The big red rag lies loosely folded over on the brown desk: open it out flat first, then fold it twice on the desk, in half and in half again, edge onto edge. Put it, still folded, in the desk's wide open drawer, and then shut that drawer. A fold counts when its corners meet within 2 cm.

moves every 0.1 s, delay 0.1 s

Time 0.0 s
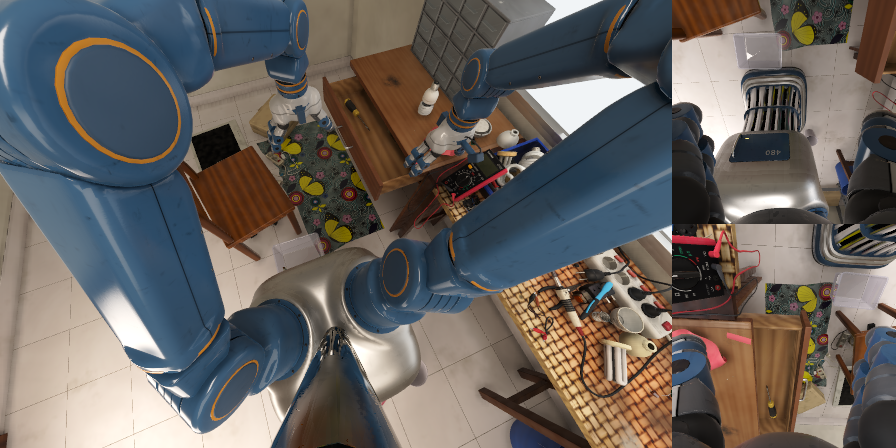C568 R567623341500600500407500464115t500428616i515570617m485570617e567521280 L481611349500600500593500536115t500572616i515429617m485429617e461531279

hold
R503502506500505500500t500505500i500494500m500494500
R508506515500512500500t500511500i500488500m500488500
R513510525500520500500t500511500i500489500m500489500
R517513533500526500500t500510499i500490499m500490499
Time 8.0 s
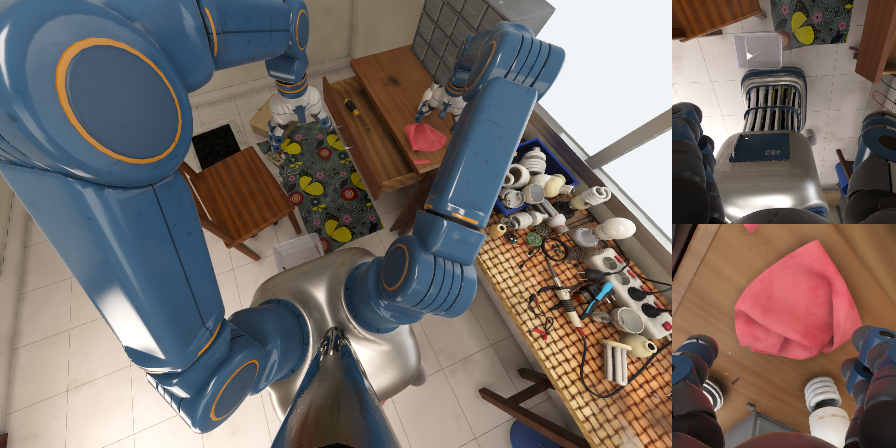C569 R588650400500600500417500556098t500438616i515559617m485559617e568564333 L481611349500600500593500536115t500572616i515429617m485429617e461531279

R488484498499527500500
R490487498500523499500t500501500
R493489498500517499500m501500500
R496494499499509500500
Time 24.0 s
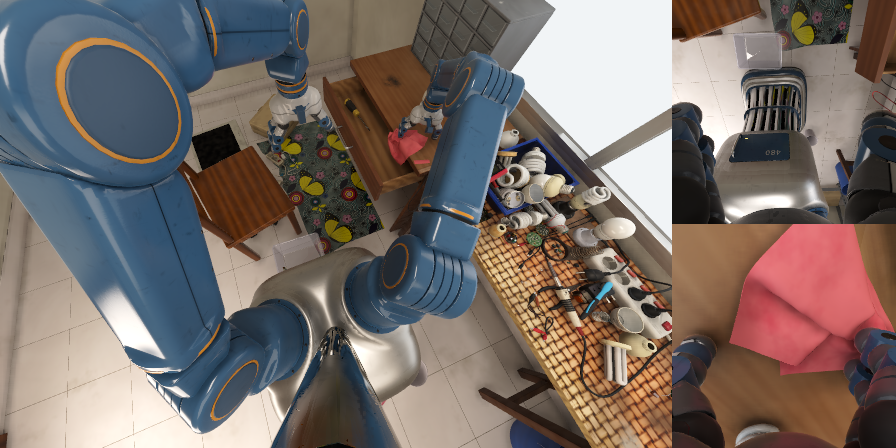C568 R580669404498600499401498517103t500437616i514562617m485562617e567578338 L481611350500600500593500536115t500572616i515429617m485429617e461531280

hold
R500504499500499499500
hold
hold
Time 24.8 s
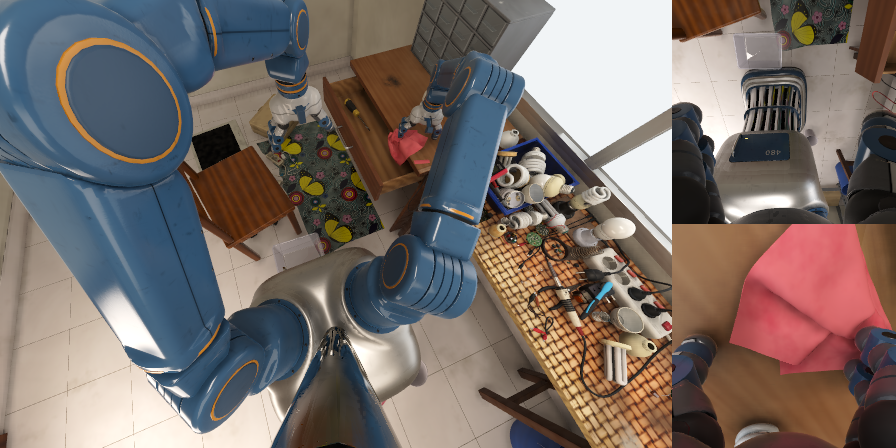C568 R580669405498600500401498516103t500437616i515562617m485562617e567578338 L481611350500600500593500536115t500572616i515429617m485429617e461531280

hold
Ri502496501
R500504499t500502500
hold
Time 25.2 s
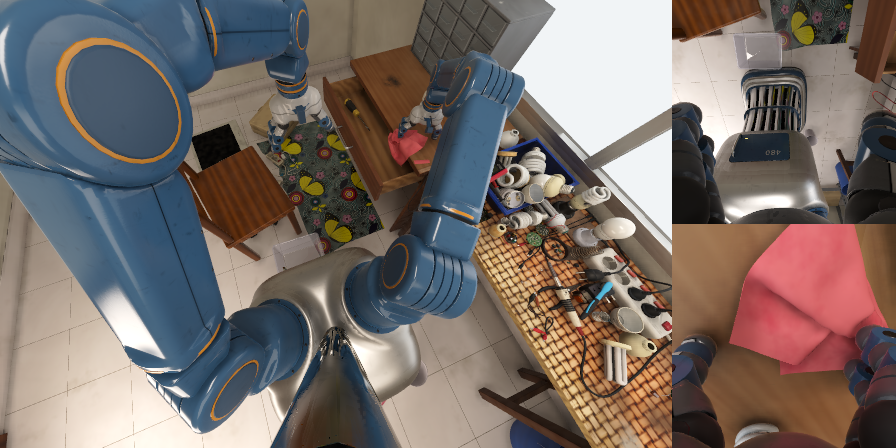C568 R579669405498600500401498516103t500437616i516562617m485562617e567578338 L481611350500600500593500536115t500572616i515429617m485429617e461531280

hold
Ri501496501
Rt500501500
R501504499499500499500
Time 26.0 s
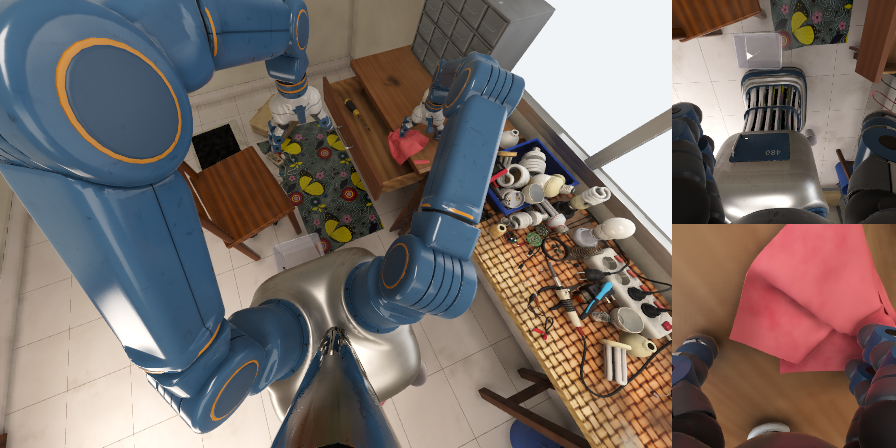C568 R583669405499600500403499525103t500438616i518563617m485563617e568579338 L481611350500600500593500536115t500572616i515429617m485429617e461531280

R522504498500518498500t500499500m500498501
R521503498500518498500i497493502
R521504498500518498500i497493502
R520504498499517498500i496493502
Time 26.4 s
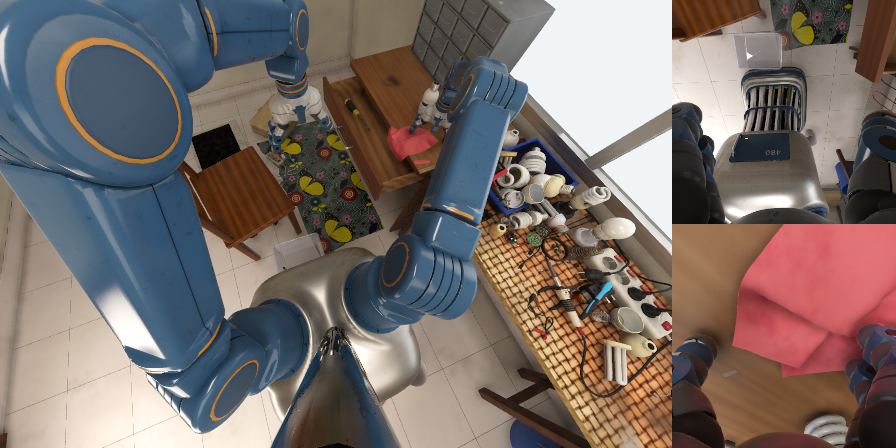C568 R591669404499600501413499549103t500437616i517563617m485563617e571581338 L481611350500600500593500536115t500572616i515429617m485429617e461531280

R514504498499512498500m499498501
R507504498
hold
R502504499i497493502m500497500
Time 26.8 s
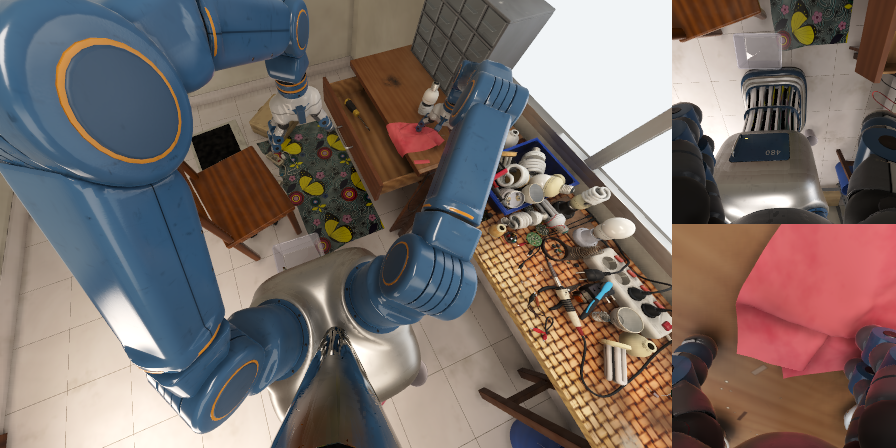C568 R596669404499600501422499563103t500437616i516562617m485562618e572582337 L481611350500600500593500536115t500572616i515429617m485429617e461531280

hold
hold
hold
R501490500t500503500i499493501m500497500
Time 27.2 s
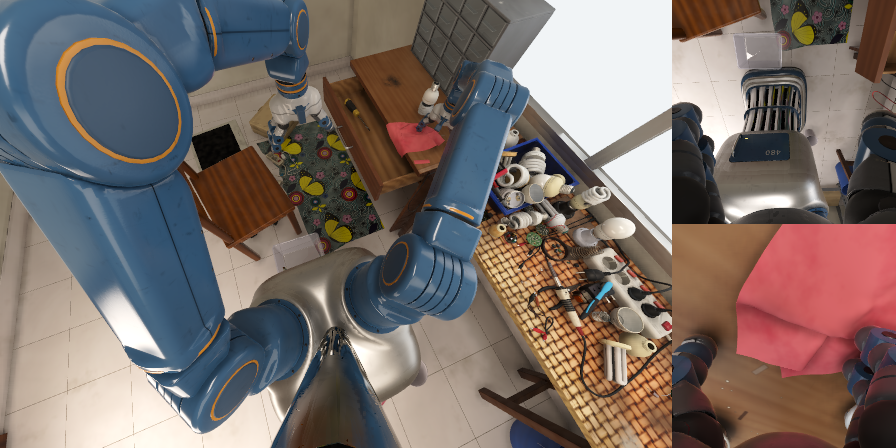C568 R597668404499600501422498563102t500437616i515562617m485561618e572582337 L481611350500600500593500536115t500572616i515429617m485429617e461531280

R500477499499501498500t500509500i500490500m500492500
R491466497499506499500t500512500i501490499m500488500
R482461493499513499500t500512500i501490499m500488500
R472462491499519499500t500512500i500489500m500488500
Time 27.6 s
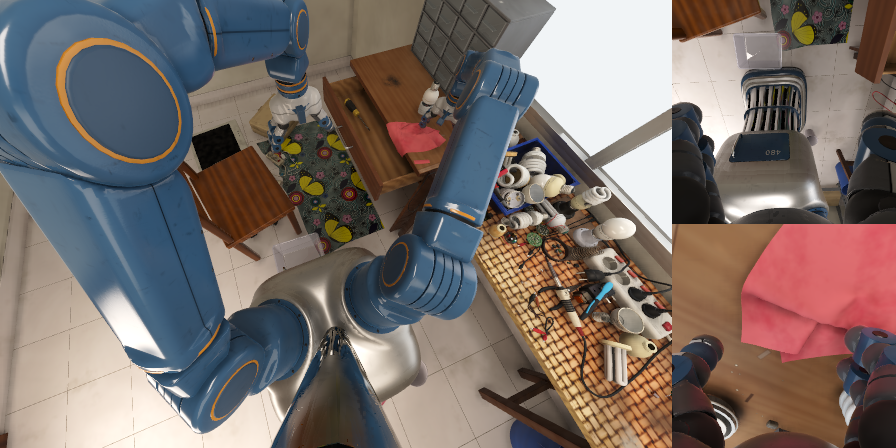C569 R595660403500600500425500566087t500444616i515553618m485554618e571575336 L481611349500600500593500536115t500572616i515429617m485429617e461531279

R467468490499522499500t500512500i500488500m500488500
R469474490499521499500t500512500i500488500m500488500
R475479491500517500500t500502500i500498500m500498500
R486488495500510500500t500510498i500492499m500492499
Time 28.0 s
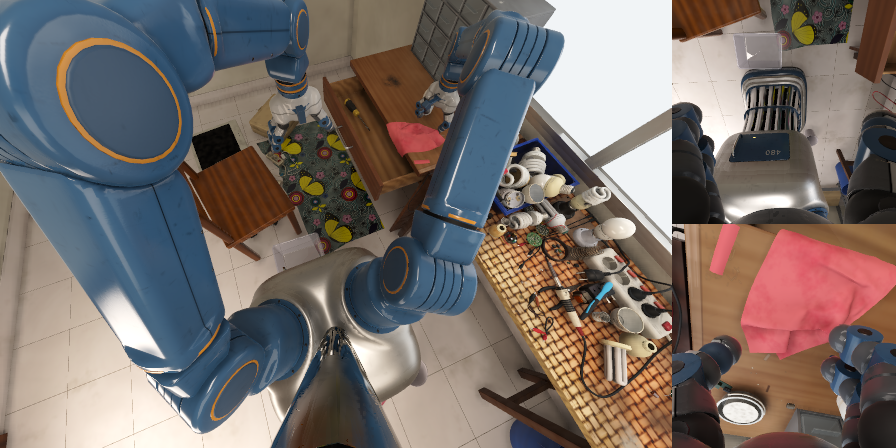C569 R582646399502600499448501585061t500458616i515541617m485541618e563559332 L481611350500600500593500536115t500572616i515429617m485429617e461531279

Rt500504500i500496500m500496500
Rt500507499i500494499m500494499
Rt500514496i500488497m500487497
R501500500t500499500i500500501m501500500
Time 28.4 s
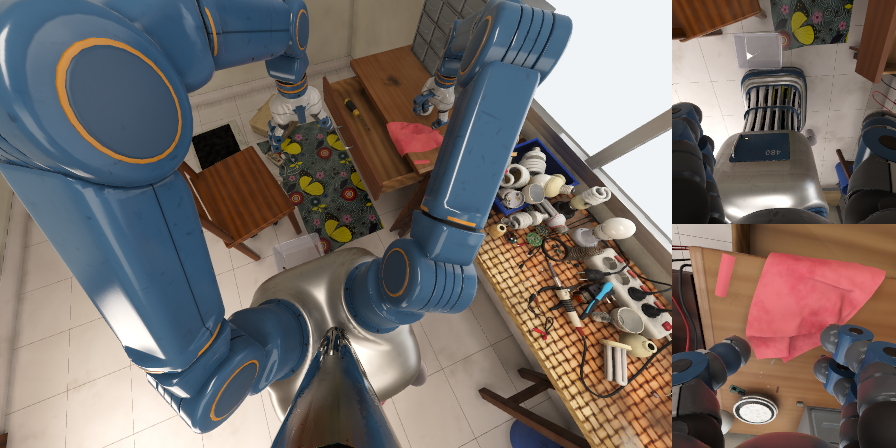C569 R578643397502600499456501590049t500464615i515535617m485535617e561555330 L481611349500600500593500536115t500572616i515429617m485429617e461531279

R507505503t500496501i500502501m500503501
R513511505501500500500i500505501
R515513506502501499500
R515512507
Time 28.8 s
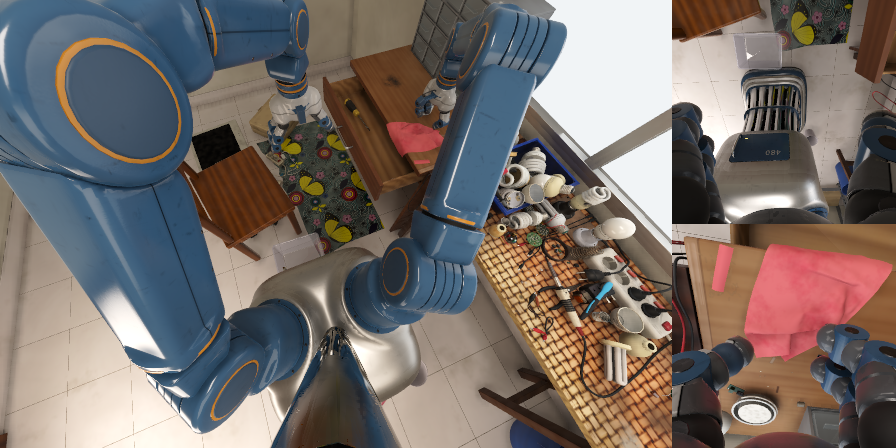C569 R581645399502600499456501590047t500465615i515534617m485534617e562558332 L481611350500600500593500536115t500572616i515429617m485429617e461531279

R515512506502500499500
R515513507
R515513507502500499500
R515513506
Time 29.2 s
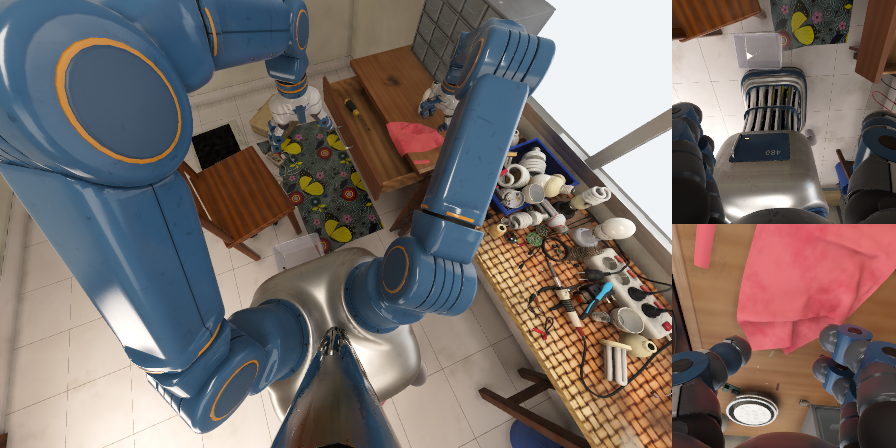C569 R588651402503600502456500590049t500464616i515535617m485535618e565564334 L481611350500600500593500536115t500572616i515429617m485429617e461531279

R515512506502501499500
R515513506
R513513505502500500500
R509513504502500500500
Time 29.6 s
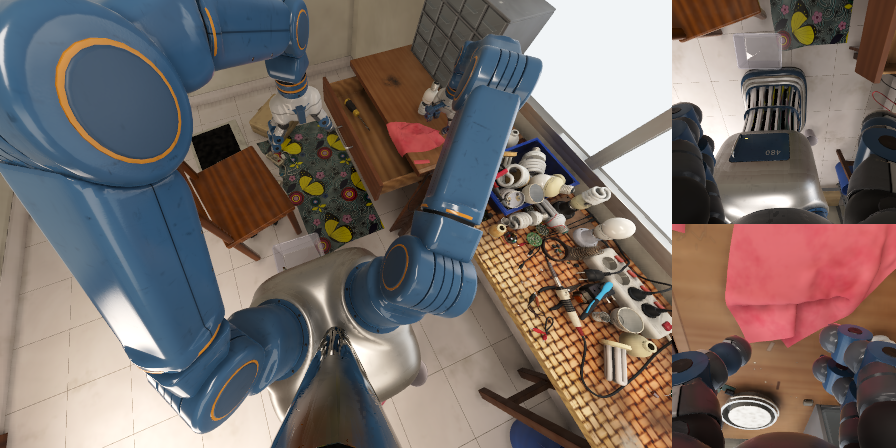C568 R595657405504600504457498590049t500464616i515535617m485535618e568572336 L481611350500600500593500536115t500572616i515429617m485429617e461531279

R505512503
R502513501
R501513500
R500512500
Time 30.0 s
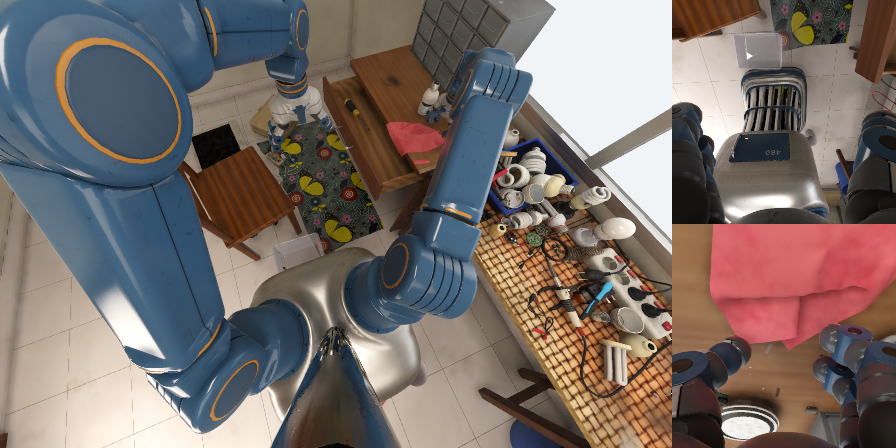C569 R597663406504600506457497590049t500464616i515535617m485535618e569577337 L481611350500600500593500536115t500572616i515429617m485429617e461531279

R500511500
R500510500
R500507499
hold
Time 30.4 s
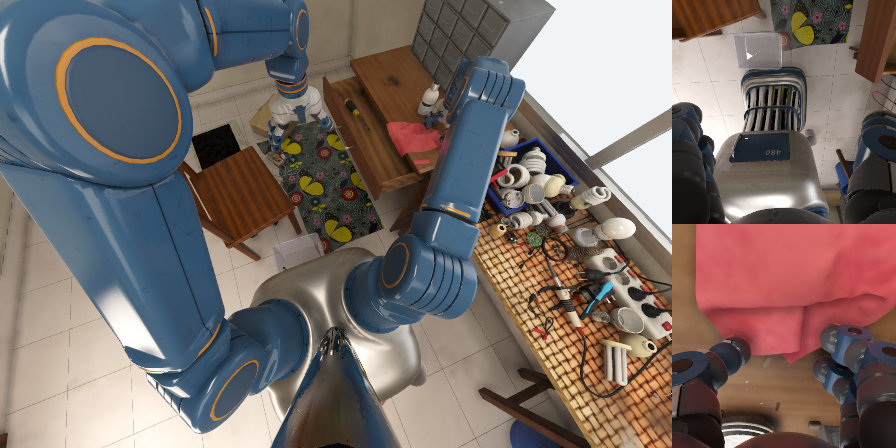C569 R597668406504600506457497590049t500464616i515535617m485535618e569581338 L481611350500600500593500536115t500572616i515429617m485429617e461531279

hold
R500502500
Rt500499501
Rt500496501i500503500m500503500
R501503500501500500500t500489501i500508500m500509500
R502504500502500500500t500481500i500514500m500514500
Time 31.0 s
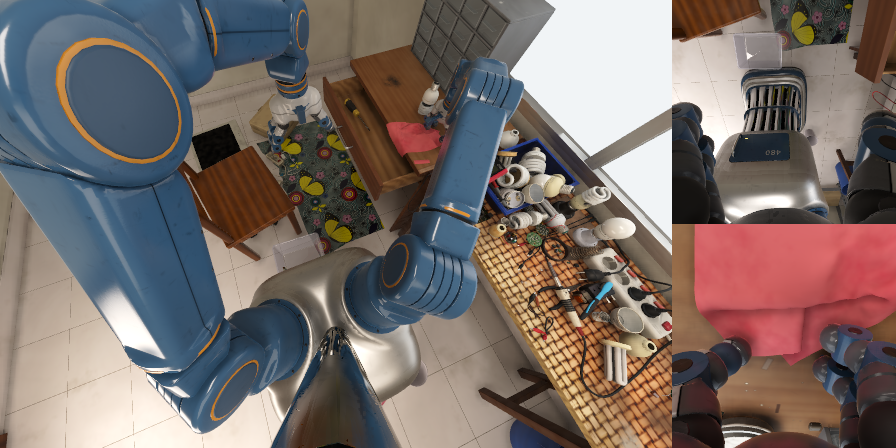C568 R598668406504600506457497590050t500464616i515536617m485535618e569581338 L481611350500600500593500536115t500572616i515429617m485429617e461531280

R503504499t500473498i500517500m500517499
R503505498t500469496i500519500m500519500
R503504498500500500500t500471494i500515500m500515500
R503503498t500479494
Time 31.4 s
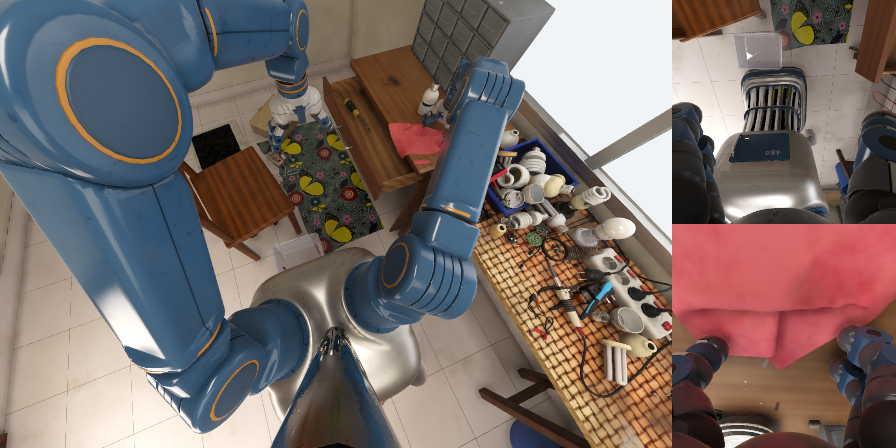C568 R598668407505600507457496590088t500441615i515552618m485552618e570581338 L481611350500600500593500536115t500572616i515429617m485429617e461531280

R503502499500501499500t500492497i500506499
R502502499t500507503i500504499
R502503500t500513506i500497500m500498500
R503503500t500517507i500491502m500493501
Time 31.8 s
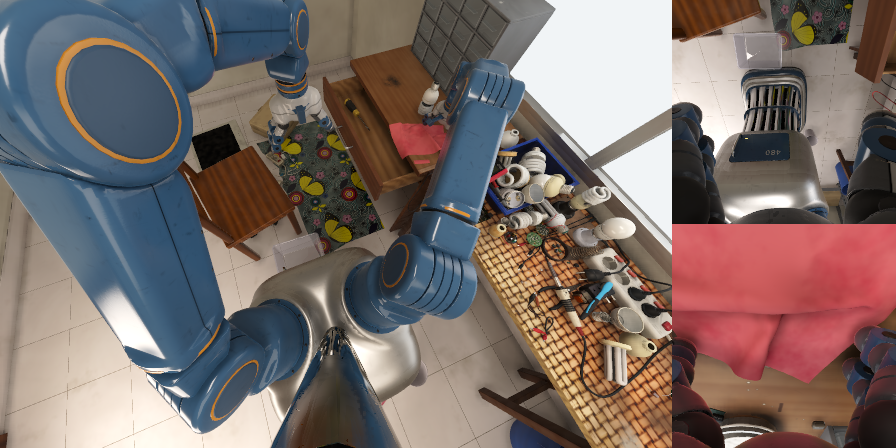C568 R599669406506600507458496591114t500425611i515562617m485561618e570581338 L481611350500600500593500536115t500572616i515429617m485429617e461531280

R502503500500500499500t500520506i500486502m500489501
R502505500t500517504i500489502m500491501
R502506499t500511502i500493501m500496500
R502506499t500506501i500496500
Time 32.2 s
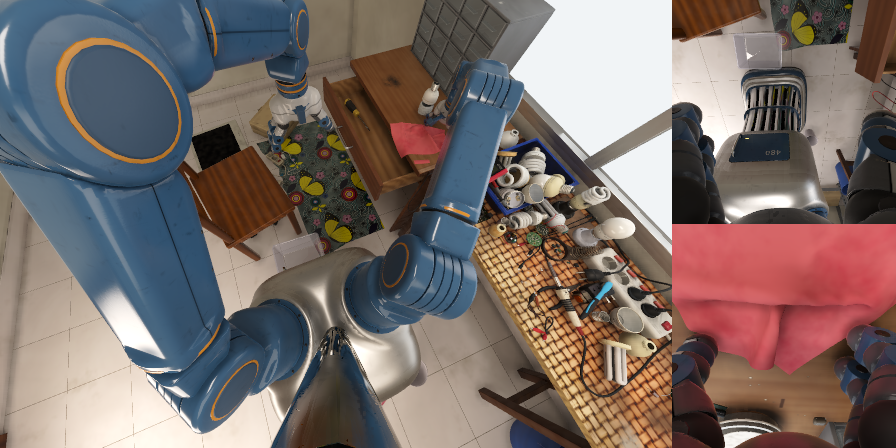C568 R600668407507600507458497591092t500439617i515555618m485552619e570582338 L481611350500600500593500536115t500572616i515429617m485429617e461531280

R502506500501501500500t500503500i500498500m500502499
R503505500t500502499m500503499
Rt500501499i499499499
R504505500t500501500
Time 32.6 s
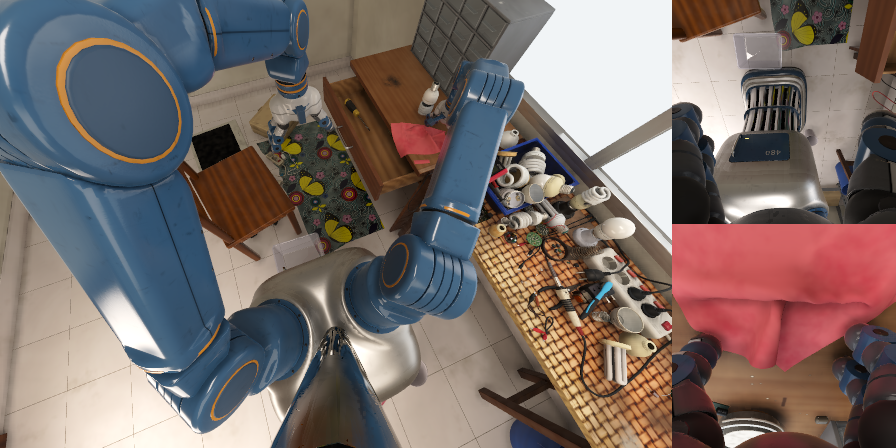C568 R601668406507600507459497591090t500441617i516554618m485552618e570581338 L481611350500600500593500536115t500572616i515429617m485429617e461531280

R504504499i499499500
R504504499501500499500
Rt500501500
hold
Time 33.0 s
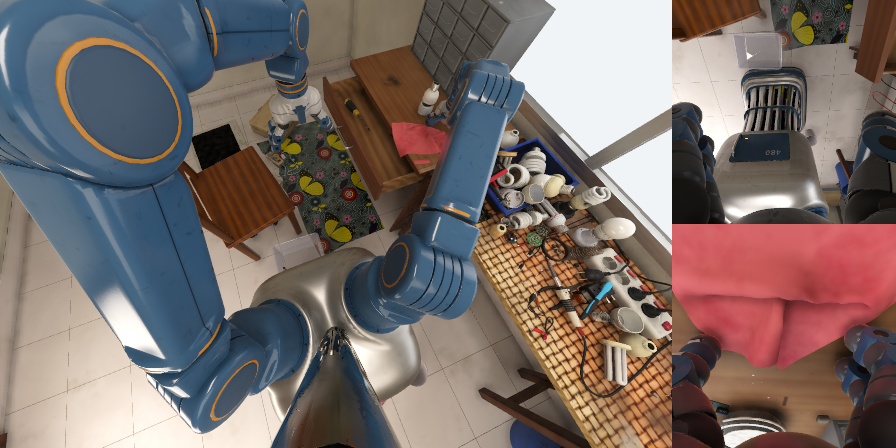C568 R601668406508599507459497591091t500441616i516554617m485554618e570582338 L481611350500600500593500536115t500572616i515429617m485429617e461531280

hold
Rt500499500i499501500m500502500
R503504499500499500500t500494501i499506501m500508501
R504504498500498501500t500489501i499512501m500514500
Rt500490500i499514500m500514499
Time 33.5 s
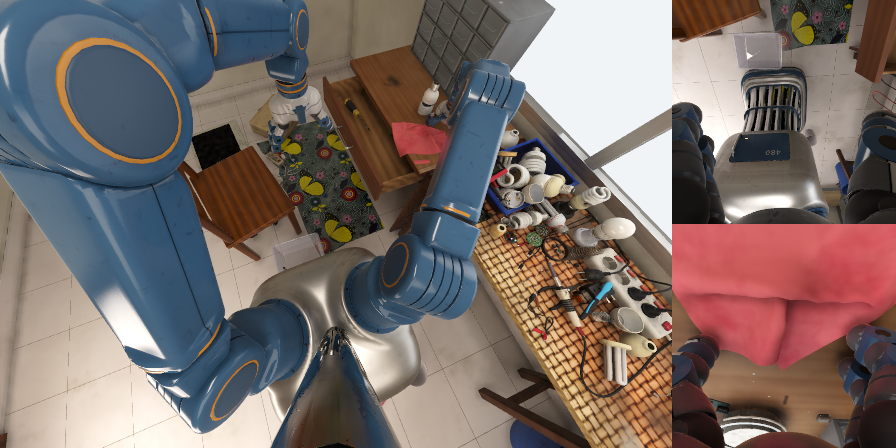C568 R602668406508599507458497591098t500437617i516557618m485559618e570581338 L481611350500600500593500536115t500572616i515429617m485429617e461531280

R501504499500499500500t500493499i500509500
R501504499t500496498i500505499
R501504498500499501500
Rt500499499
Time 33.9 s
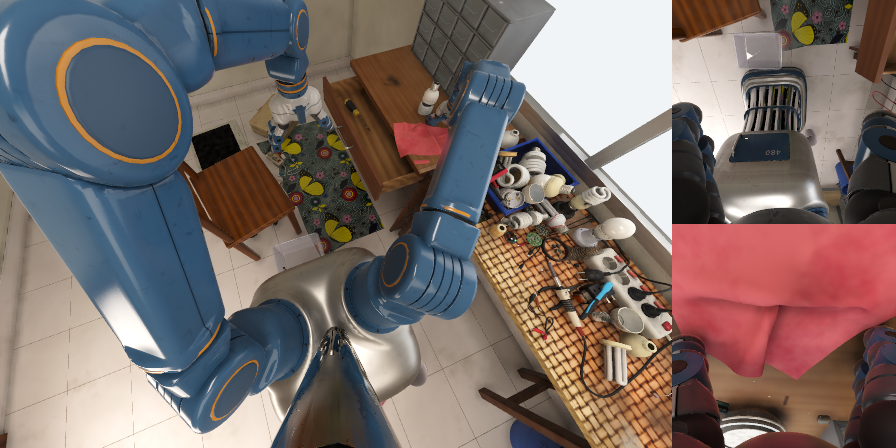C568 R602668406508600506457498590115t500427615i515570618m485571617e571582338 L481611350500600500593500536115t500572616i515429617m485429617e461531279

R501503498501499501500
R501504499501499501500
R501504499
Rt500502501
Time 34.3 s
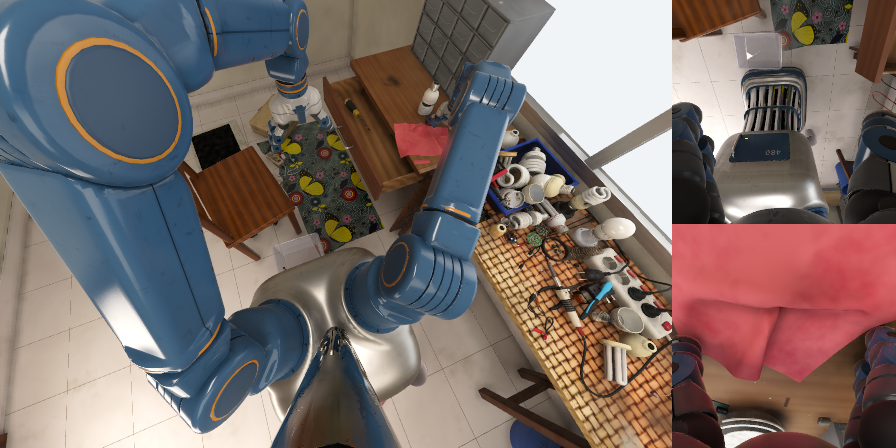C568 R603669406507600506456498590115t500426614i515570617m485571617e571582338 L481611350500600500593500536115t500572616i515429617m485429617e461531280

Rt500503501
Rt500504502
Rt500506502
R500498500500500500500t500508503i500494500m500494500
R500495500501499501500t500515502i500488500m500488500
R500492500t500514501i500488500m500488500
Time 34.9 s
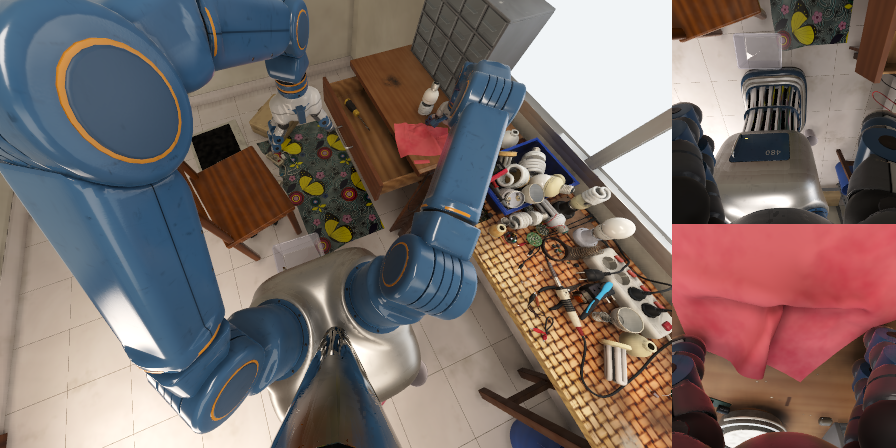C569 R602668405507600505456498590114t500431616i515567618m485567618e571582338 L481611350500600500593500536115t500572616i515429617m485429617e461531279

R501489499t500512500i500489500m500489500
R500487500t500511500i500489500m500489500
R500487500t500511500i500489500m500489500
R501489498500502500500t500511500i500489500m500489500
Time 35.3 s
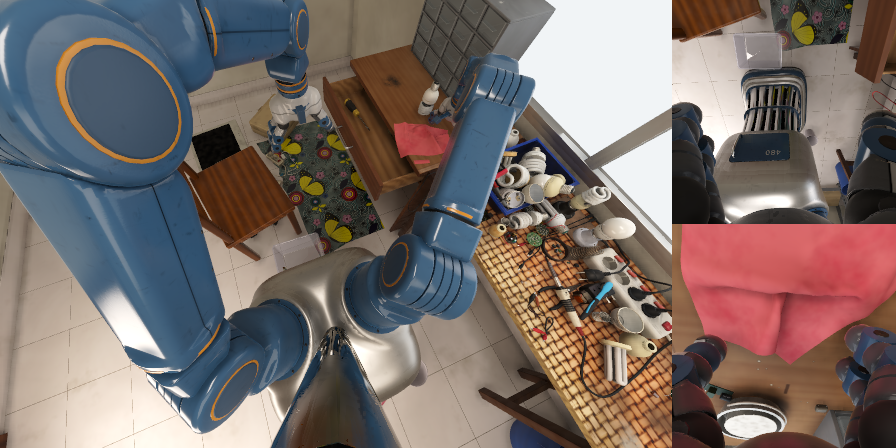C569 R603664405506600507455497589085t500446616i515553618m485553618e571579336 L481611350500600500593500536115t500572616i515429617m485429617e461531279

R503491496500506500500t500511500i500489500m500489500
R505492496500511501500t500504500i500496500m500496500
R506494495499515502500t500514497i500488498m500488498
R507497493499518502500t500503500i500496500m500496500
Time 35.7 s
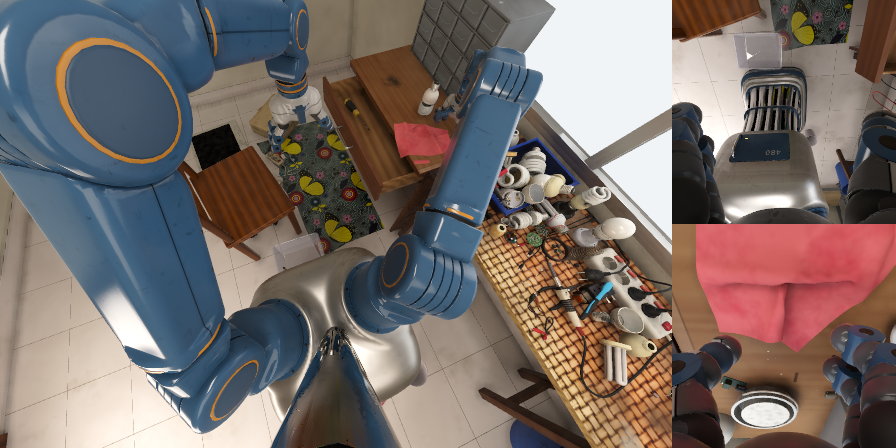C569 R604660404506600506466496594065t500456616i515544618m485544618e571576336 L481611350500600500593500536115t500572616i515429617m485429617e461531279

R507499493500519501500t500507499i500494499m500494499
R506500494500517501500t500497500i500501500m500501500
R505502495499515501500t500497500
R504504496499511501500
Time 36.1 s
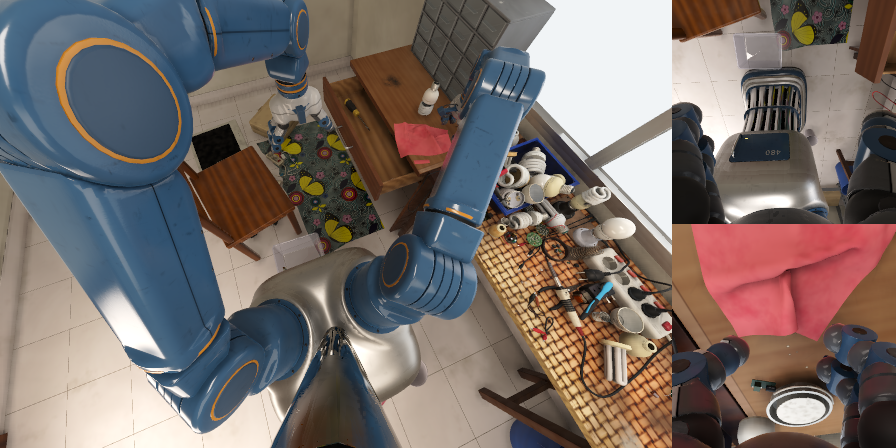C568 R607660401505600504493497600055t500461615i515538617m485538617e572575335 L481611350500600500593500536115t500572616i515429617m485429617e461531279

R503506497
R502506498
R500506499
R500507499
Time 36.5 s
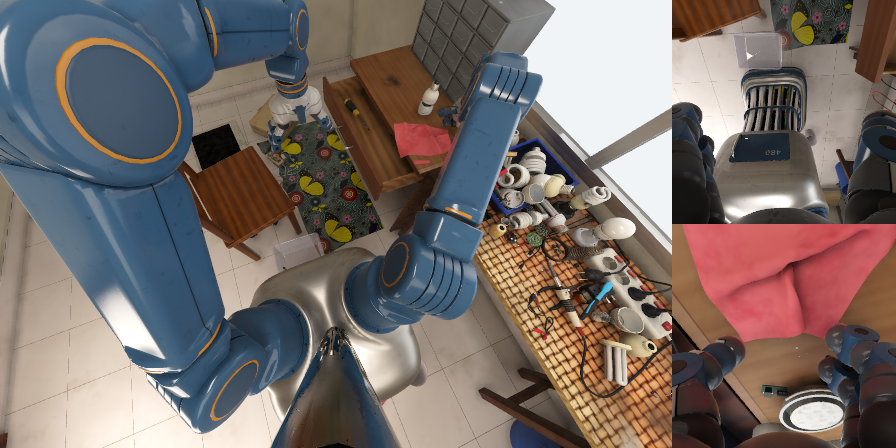C568 R608662400505600503500497600058t500459616i515540617m485540617e573577335 L481611350500600500593500536115t500572616i515429617m485429617e461531279

R500507499
R500507500
R500507500
R500507500
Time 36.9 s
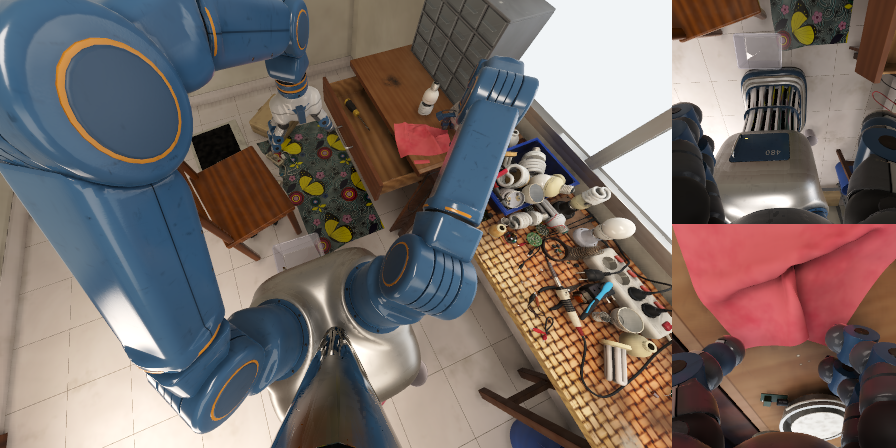C569 R608665400505600503499497600058t500459616i515540617m485540617e573579336 L481611350500600500593500536115t500572616i515429617m485429617e461531279

R500506500
R500506499
R500507499
R500506499
